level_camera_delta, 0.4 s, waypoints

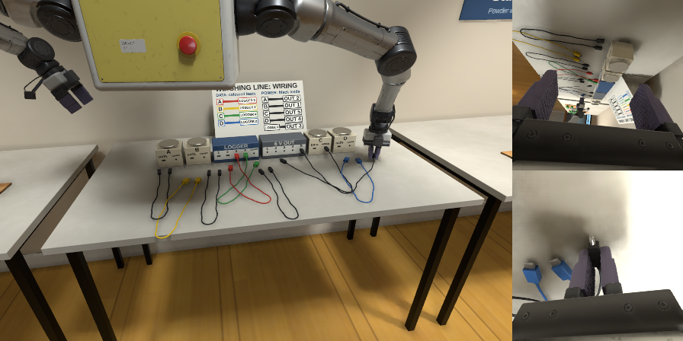R 467 502 1072, 0 100 0, 98 0 -20, 12. L -575 241 940, 46 88 7, -15 0 99, 94. Base. Camera 1270, -1 47 88, 100 2 0

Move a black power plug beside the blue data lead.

R501502501500500500489 L500500500 B500500500
